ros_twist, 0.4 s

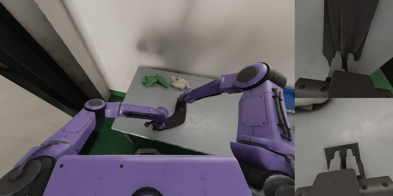R 558 -305 821, 41 -13 -90, -31 -95 0, 14. L 341 -77 818, 0 0 -100, -98 -21 0, 14. Base. Head 0 57. Camera 120 0 1542, 54 0 -84, 0 -100 0

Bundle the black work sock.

right_twist: {linear: {x: 0.000, y: 0.000, z: 0.001}, angular: {x: 0.00, y: 0.00, z: 0.00}}
right_gripper: {position: 0.037}
left_twist: {linear: {x: 0.000, y: 0.000, z: 0.000}, angular: {x: 0.00, y: 0.00, z: 0.00}}
left_gripper: {position: 0.037}
cmd_vel: {linear: {x: 0.000, y: 0.000}, angular: {z: 0.000}}
head: {pan: 0.00, tilt: 0.00}
